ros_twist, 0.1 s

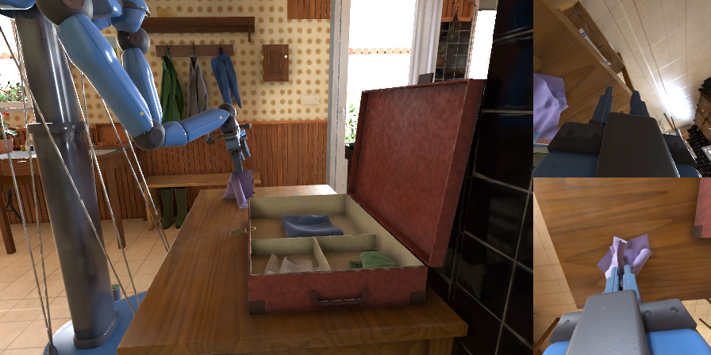R 456 131 135, 17 1 -99, 7 -100 0, 10. L 475 373 144, 35 1 -94, 64 73 25, 33. Base. Camera 505 -1019 388, 5 97 -24, 100 -6 -2

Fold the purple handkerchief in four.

right_twist: {linear: {x: -0.029, y: -0.005, z: -0.028}, angular: {x: 0.00, y: 0.00, z: 0.00}}
right_gripper: {position: 0.006}
left_twist: {linear: {x: 0.009, y: 0.007, z: 0.007}, angular: {x: 0.33, y: -0.04, z: -0.64}}
left_gripper: {position: 0.030}
cmd_vel: {linear: {x: 0.000, y: 0.000}, angular: {z: 0.00}}
